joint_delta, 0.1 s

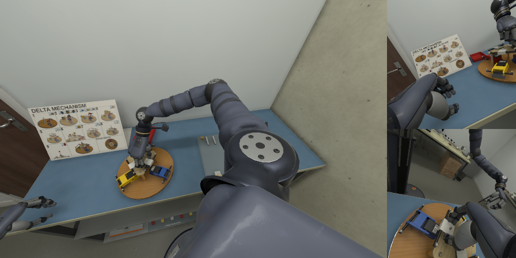R joints 80 54 -100 95 121 -60 -79, 461 -204 117, -1 -1 -100, -27 96 0, 25, tips 15 27 124, 24 67 125, 6 67 125, -10 43 56, -22 42 51. L joints 36 31 -31 73 90 -56 -39, 613 143 101, -1 -47 -88, -68 65 -34, 20, tips 15 -30 124, 21 -64 126, 4 -64 125, -12 -65 122, -27 -67 110. Torso joints 801. Base. Head -55 46. Camera 96 -66 664, 40 -58 -72, -82 -57 0

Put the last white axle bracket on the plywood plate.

R499500500499500500499486t501509498i499496499m500496499r500499500l501499501 L500500500499500500500499t500500500i500500500m500500500r500499500l500499500 B500500500
